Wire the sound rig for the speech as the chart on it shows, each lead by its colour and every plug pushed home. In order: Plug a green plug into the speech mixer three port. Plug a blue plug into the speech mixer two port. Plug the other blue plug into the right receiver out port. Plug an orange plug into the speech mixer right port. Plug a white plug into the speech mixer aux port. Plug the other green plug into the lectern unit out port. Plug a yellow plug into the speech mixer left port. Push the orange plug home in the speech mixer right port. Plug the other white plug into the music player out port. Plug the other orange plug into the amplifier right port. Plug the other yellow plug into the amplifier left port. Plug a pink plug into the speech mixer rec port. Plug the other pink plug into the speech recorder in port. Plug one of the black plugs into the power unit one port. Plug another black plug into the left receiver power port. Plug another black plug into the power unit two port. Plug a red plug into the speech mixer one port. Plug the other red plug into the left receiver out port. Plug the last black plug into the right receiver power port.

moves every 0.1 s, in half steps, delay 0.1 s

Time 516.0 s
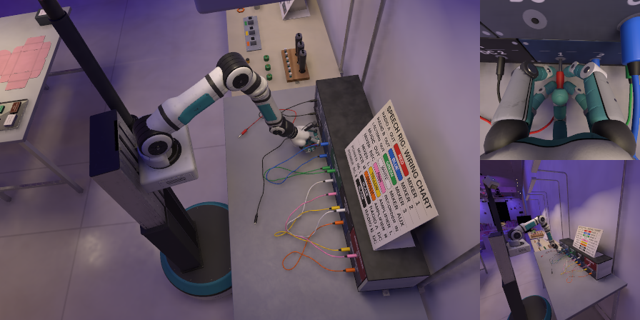C557 R546831475566575506445553435024t500476647i523492647m506514645r512483593l486498645e470690455

hold
R504496498
R508496499
R510496498
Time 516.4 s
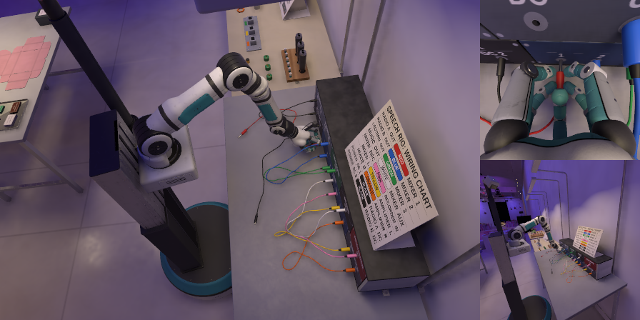C557 R547831475566575506445553435024t500476647i523492647m506514645r512483593l486498645e471690454

R510496498
hold
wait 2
Rm504505500l494498500
hold
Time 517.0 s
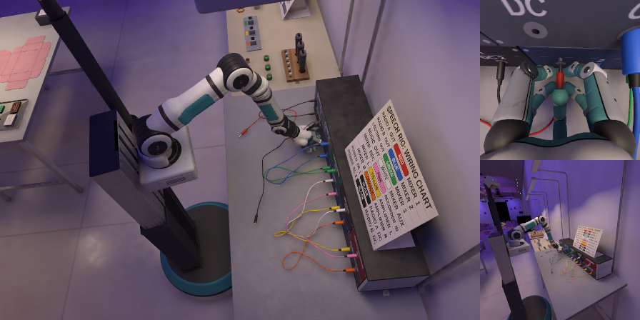C557 R548831475566575506445553435025t500476647i523492647m505515645r512483593l485499645e471690454

hold
Rm504504500l494497500
Rm504502501l497497501
Rm504500501l499497501
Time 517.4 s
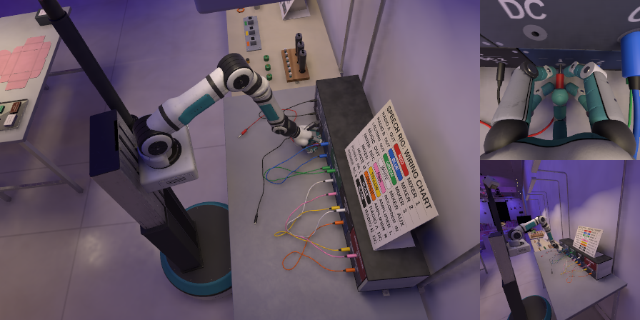C557 R548831475566575506445553435029t500476647i523492647m508519645r512483593l479497645e471690454

Rm503498501
Rm502498501l501498501
hold
hold
R485504495
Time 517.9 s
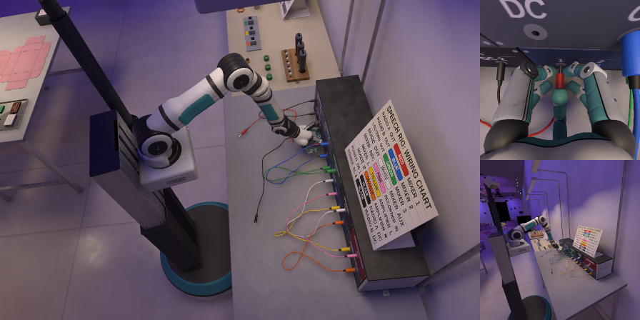C557 R548831476566575506445553435030t500475647i523492647m513518647r512483593l478493646e471690454

R470512495500502500500
R465514495500504500500
R468512496500504500500
R481508495
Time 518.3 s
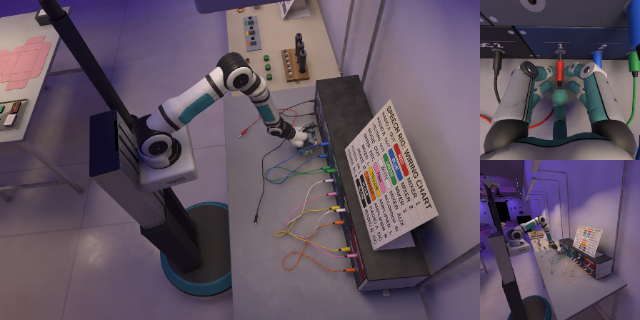C557 R542834475566575504444553437029t500475647i523492647m513518647r512483593l478493647e470691456

hold
hold
R499496498
hold
hold
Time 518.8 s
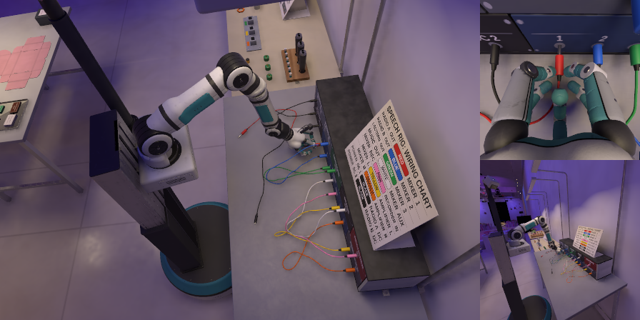C557 R541834475566575504444553437029t500475647i523492647m513518647r512483593l478493647e470691456

Rm497495500l506502500
Rm495492497l509503498
Rm494492497l509503497
Rm493491495l511503495
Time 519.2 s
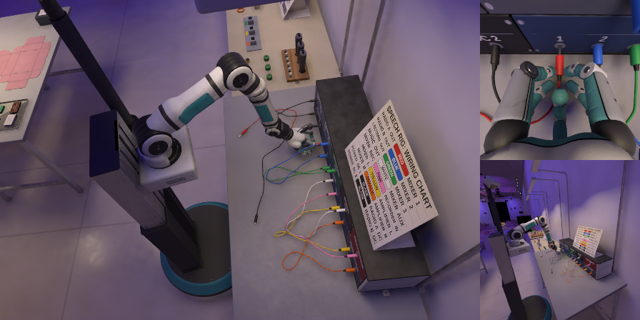C557 R541834475566575504444553437026t500475647i523492647m510514646r512483593l484495646e470691456

Rm494492496l510503495
Rm494492496l509503496
Rm495492496l509503496
Rm494492495l509503495
Rm494492494l509504495
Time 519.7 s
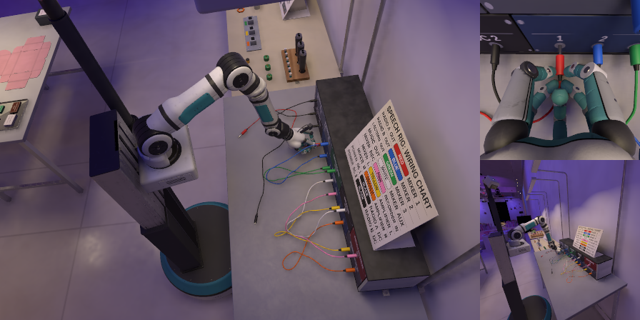C557 R541834475566575504444553437020t500476647i523492647m505506643r512483593l492496643e470691456

Rm493492494l510504494
Rm493492493
hold
Rl510505494
R506492500
R513488499
R519490499
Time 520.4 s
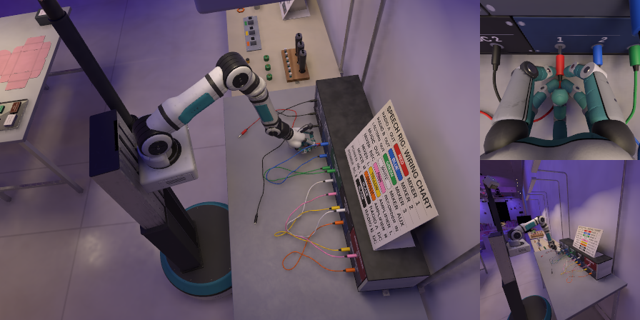C557 R542833475566575504444553437020t500476647i523492647m505507643r512483593l492497643e470691456

R523494499m492491492l511504493
R524498501l512504492
R526496500l512502492
R526494500
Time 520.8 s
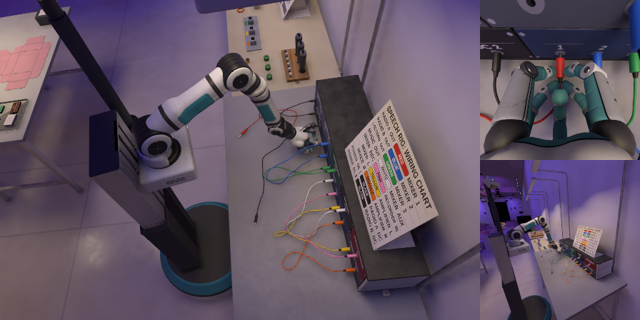C557 R545834475565575504444553436021t500476647i523492647m504509643r512483593l491499643e471692455

R528494499m494488492
R523492499
R522492500m496488493
hold
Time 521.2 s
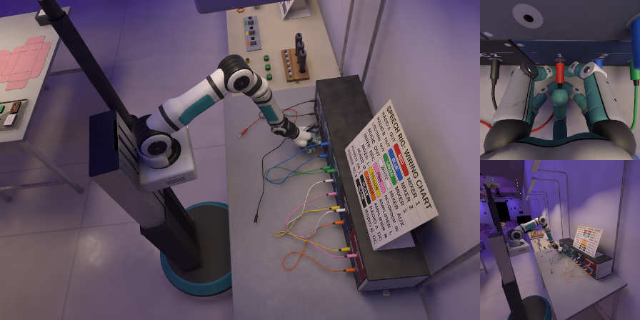C557 R548834475565576504443552436021t500476647i523492647m502509643r512483593l491501643e471693455

R513492499
R501492497
R490492496
R490492496
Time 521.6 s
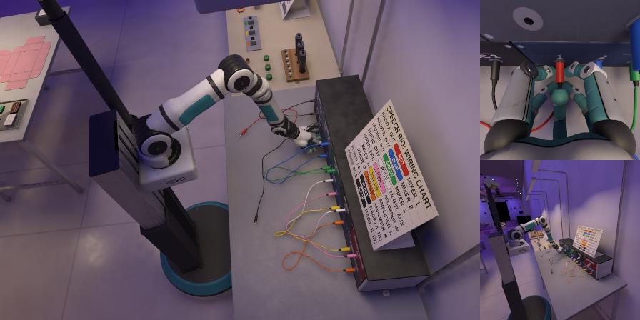C557 R548834475566575504443553437020t500476647i523492647m503508643r512483593l491499643e471693455

hold
R495492498
hold
Rm504505500l495498500
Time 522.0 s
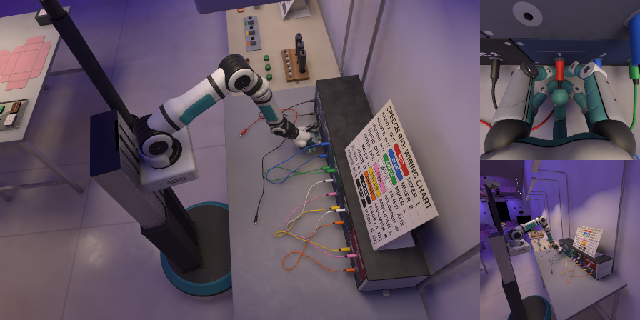C557 R547834475566575504444553437020t500476647i523492647m505507643r512483593l491497643e471692455

Rm503505500l494499500
Rm503506500
Rm503505500l494499500
Rm504506502l494498501
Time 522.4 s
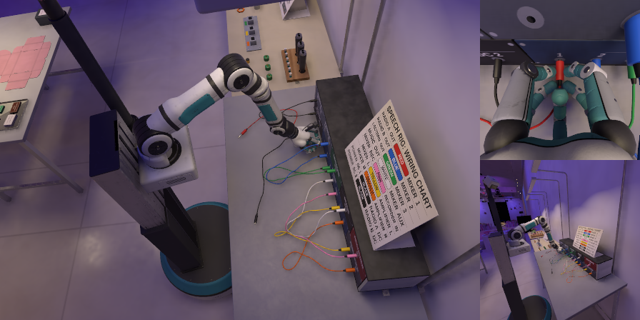C557 R547833475566575504444553437024t500476647i523492647m508512643r512483593l486496643e471692455

Rm503503503l496498502
Rl498499503
Rl501499502
Rm500499501l501500501
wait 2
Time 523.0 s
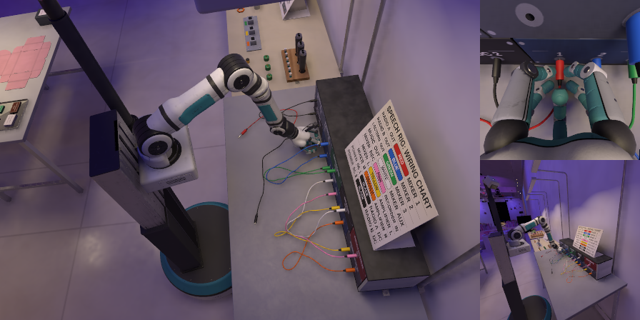C557 R547833475566575504444553437027t500476647i523492647m511515647r512483593l482494646e471692455

R492500497
R486502497
hold
hold
hold
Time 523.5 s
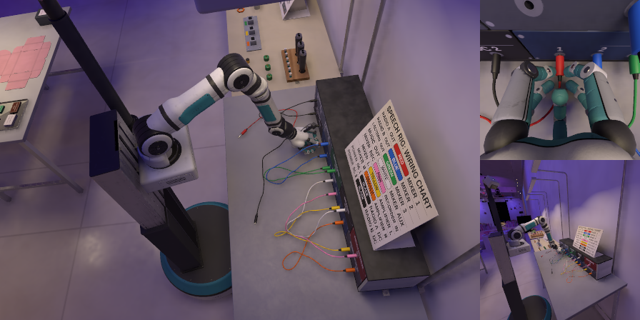C557 R545834475566575504444553437027t500476647i523492647m511515647r512483593l482495646e471692456

Rm495492497l509503497
Rm493491495l510503496
Rm493491495l510503496
Rm493491494l510503495
Rm494492495l510503495
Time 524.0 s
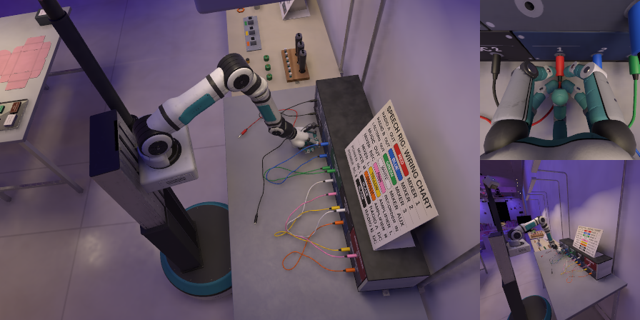C557 R545834475566575504444553437021t500476647i523492647m505508643r512483593l490497643e471692456

Rm494492494
Rm493491493l510504494
Rm491491492l510504494
Rm491492492
Rm490492492
Rl511505492
hold
Rl511506492
R504494498m490492492
R511492500
R517492499
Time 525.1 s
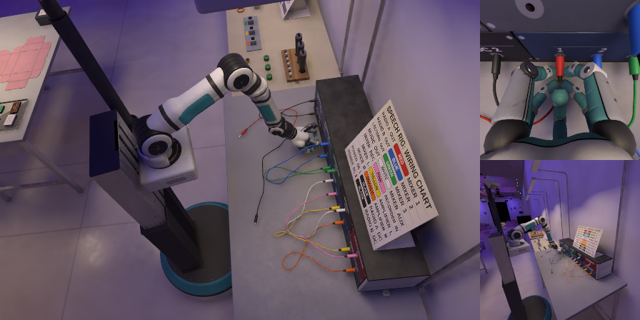C557 R546833475566575504444553437020t500476647i523492647m504508643r512483593l491499643e471692455

R522494500
R524496501m493489492l513502492
R523498499
R519496499l514500492
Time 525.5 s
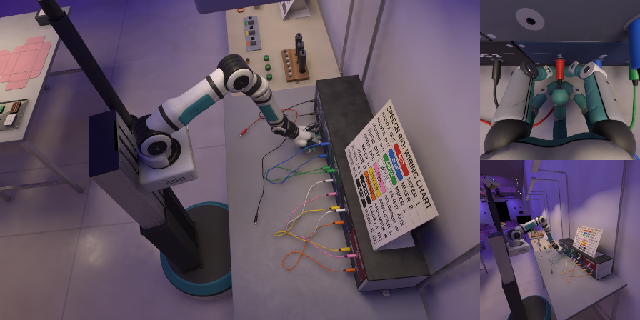C557 R548833475565576504443552436022t500476647i523492647m502511643r512483593l489501643e471693455

Rm493488492l514502492
R502496499
R487496499
R488498498
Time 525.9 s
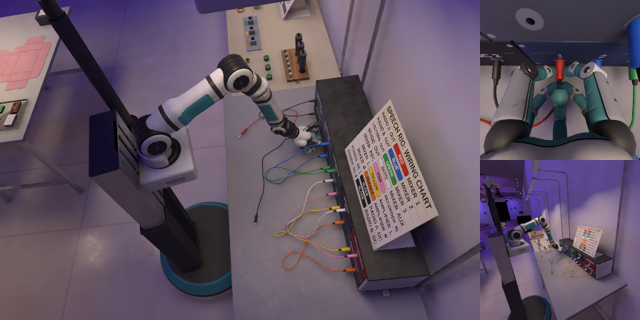C557 R547833475566575504444553437021t500476647i523492647m503509643r512483593l490500643e471692455

hold
hold
Rl512505492
Rm503504500l495498500
Rm503505500l494498500
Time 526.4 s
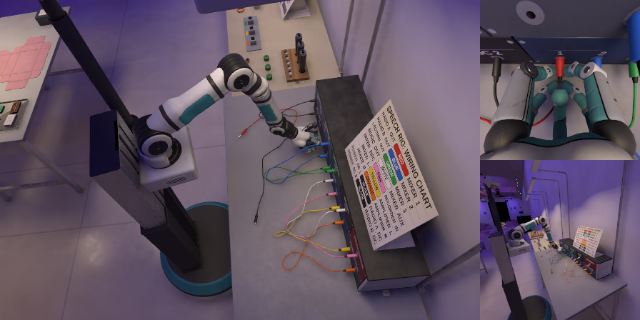C557 R546833475566575504444553437021t500476647i523492647m504508643r512483593l491499643e471692455

Rm504505500
Rm504505500l494497500
Rm505504502l495497502
Rm503502503l497497503
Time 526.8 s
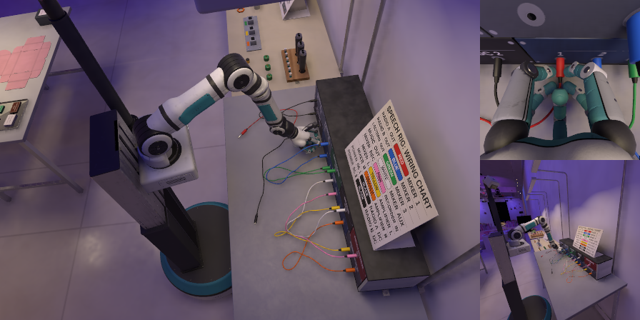C557 R546833475566575504444553437025t500476647i523492647m508514643r512483593l484497643e471692455

Rl500499502
Rl500499502
hold
hold
R492490497
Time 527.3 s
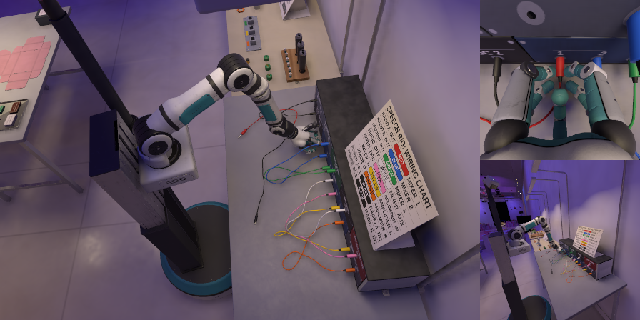C557 R546833475566575504444553437027t500476647i523492647m510515646r512483593l482494646e471692455

R485482495
R472470496
R457460496500502500500
R439450493500508500500
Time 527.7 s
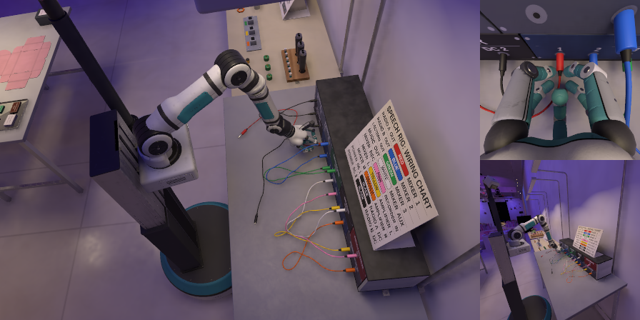C557 R542828475566575504444553437027t500476647i523492647m510515646r512483593l482494646e469688455

R425450492501516502500
R428458498501530502500
R437468505500542504500
R448476511500546506500
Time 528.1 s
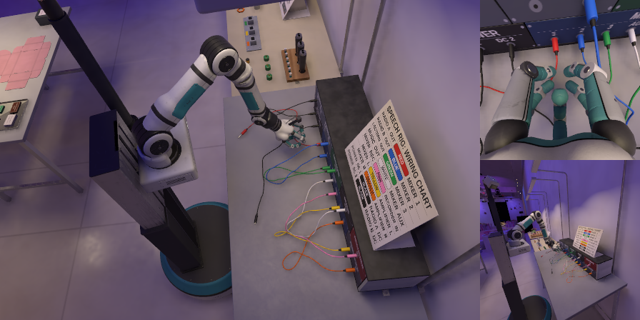C557 R527819474565576494433553448027t500476647i523492647m510515646r512483593l482494646e460676459

R458482513500546506500
R459488517500548504500
R460490523502548504500
R460492528502550506500
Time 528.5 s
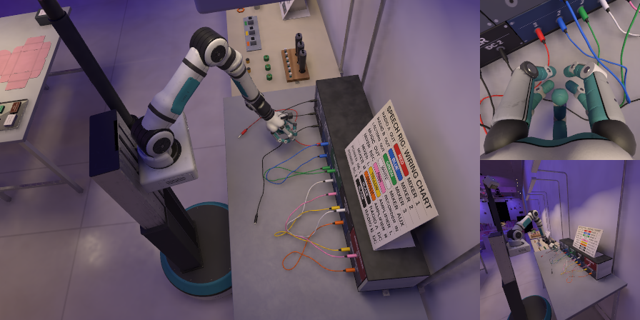C557 R517815477556578473418551475027t500476647i523492647m510515646r512483593l482494646e452673467

R461494531502556506500
R461494536504560505500
R458494539507562506500
R456496540507566506500
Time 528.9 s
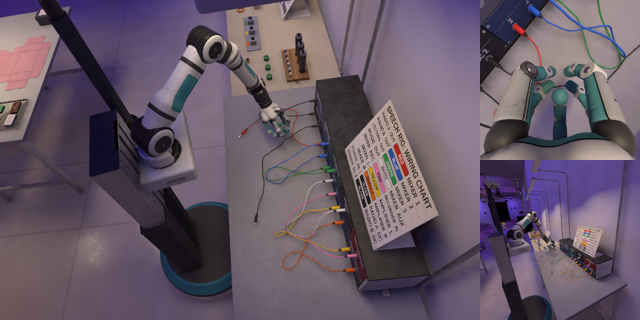C557 R507814485535581453414548519027t500476647i523492647m510515646r512483593l482494646e448677475

R457496542506566504500
R458496544506566504500
R458496544508568503500
R458498544507568501500
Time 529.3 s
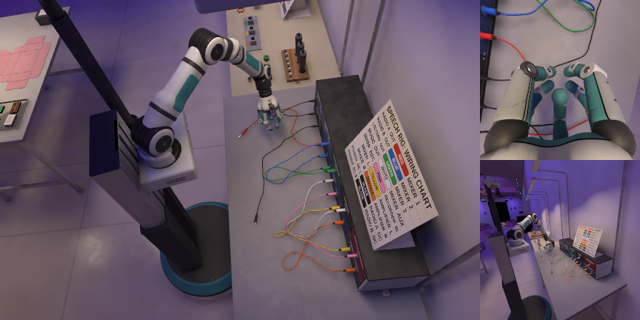C557 R496813495507584447434544561027t500476647i523492647m510515646r512483593l482494646e448683479

R458498544507566501500
R459498543509566501500
R459500541508566499500
R456502540507566497500
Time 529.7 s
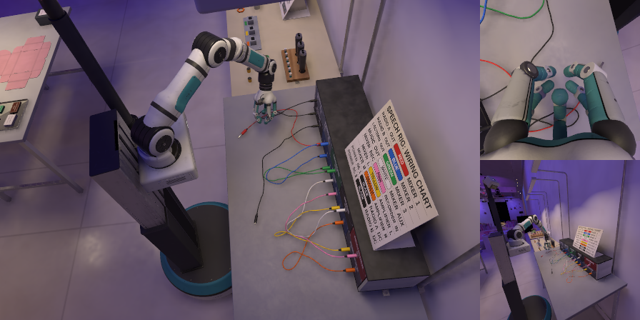C557 R486813505482587454472540587027t500476647i523492647m510515646r512483593l482494646e450687480

R452506546507564497500
R448510548506558498500
R452524535504542498500
R460538519504526498500
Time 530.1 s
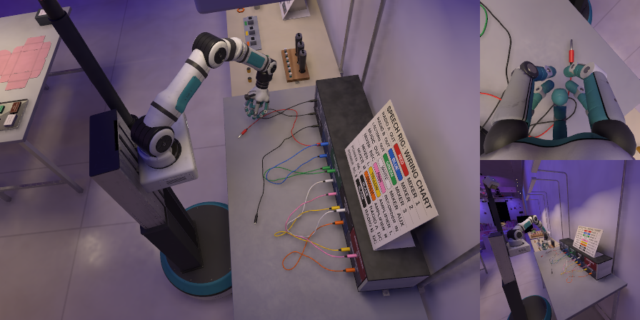C557 R475817515468589468510537592027t500476647i523492647m510515646r512483593l482494646e449688481

R473540503
R484530494
R493514494
R498504496
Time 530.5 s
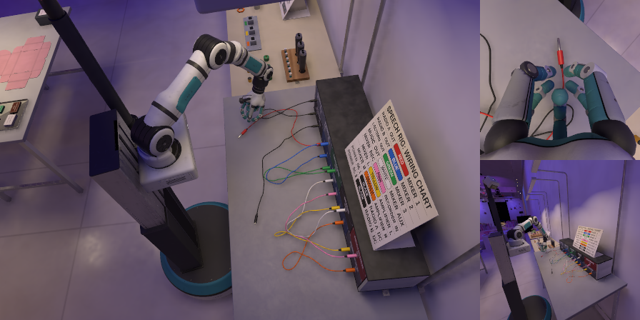C557 R471823516466589470515536592027t500476647i523492647m510515646r512483593l482494646e449691483

R501498497500502500500
hold
hold
R491506493495496504500
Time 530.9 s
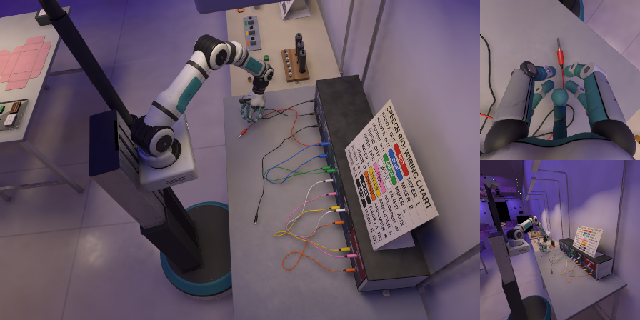C557 R471824516466589470516536592027t500476647i523492647m510515646r512483593l482494646e449691483

R484516487491492510500
R474532478488490512500
R463544470488490512500
R467544473488492512500
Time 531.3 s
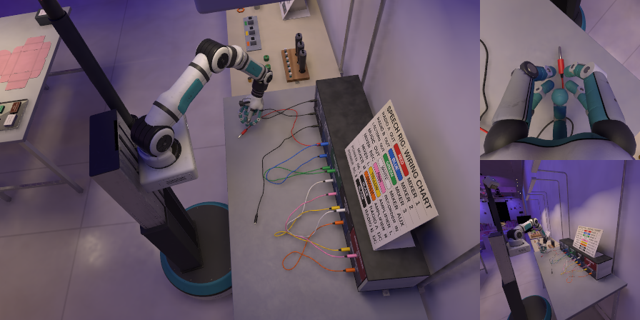C557 R467829512462584462507544589027t500476647i523492647m510515646r512483593l482494646e449697485

R480538482489492511500
R490534491489492511500
R495528498489492511500
R497522499492494508500
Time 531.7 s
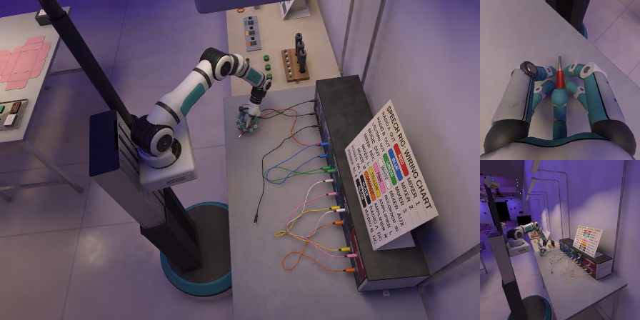C557 R463838509457576451496553585027t500476647i523492647m510515646r512483593l482494646e450713488

R497514499
R499508498
R498508496m500502502l499502501
Rm499503502l498504502
